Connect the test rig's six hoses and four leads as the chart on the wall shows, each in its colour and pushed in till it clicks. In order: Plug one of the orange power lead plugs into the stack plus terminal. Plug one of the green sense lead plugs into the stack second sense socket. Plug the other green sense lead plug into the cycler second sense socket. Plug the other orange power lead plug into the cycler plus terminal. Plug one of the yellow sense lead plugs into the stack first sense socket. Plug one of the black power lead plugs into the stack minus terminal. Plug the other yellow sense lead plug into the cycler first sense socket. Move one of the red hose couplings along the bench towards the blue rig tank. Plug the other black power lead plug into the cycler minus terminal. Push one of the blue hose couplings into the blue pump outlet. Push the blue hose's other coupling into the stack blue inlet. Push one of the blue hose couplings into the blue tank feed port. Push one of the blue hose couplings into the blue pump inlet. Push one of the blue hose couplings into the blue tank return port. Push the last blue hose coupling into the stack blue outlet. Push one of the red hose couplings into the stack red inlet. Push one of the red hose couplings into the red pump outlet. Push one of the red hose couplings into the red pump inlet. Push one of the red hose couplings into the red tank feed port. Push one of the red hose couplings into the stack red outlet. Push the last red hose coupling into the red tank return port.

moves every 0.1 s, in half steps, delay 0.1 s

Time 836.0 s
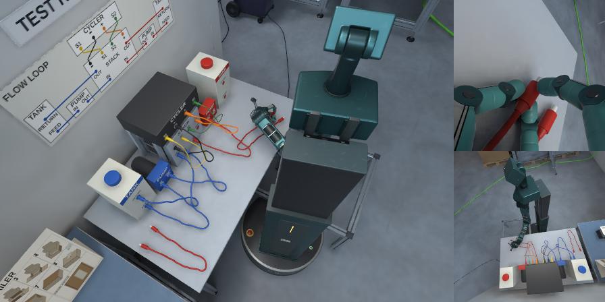C560 R542802481560559555580459456015t500486651i515509650m487508651e560764388

R481466495497472497500t499513493i489493494m515487489
R469476491495456492500t499513493i489493494m515487489
R464488489493444489500t499513494m515487490
R459496489493438489500t499514493i488492494m516486489
R459498489495436490500t499516492i485491492m518484487
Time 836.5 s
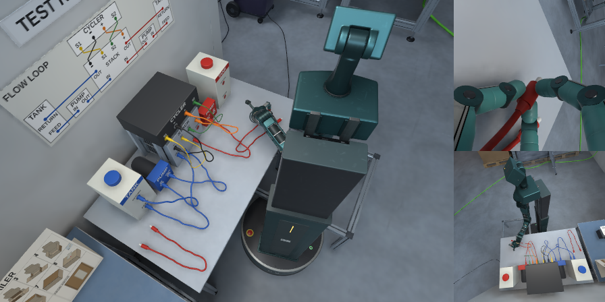C560 R534796479541558570588453488013t500486651i514508650m488507651e563764384

R459498489498436489500t499518490i483489490m520483485
R459496491499436487500t499519489i482489488m521482483
R457498490500436487500t499519489i482489489m521482484
R457496490500436487500t499519489i482489489m521482483
R459498489502436488500t499519489i483489489m521482483
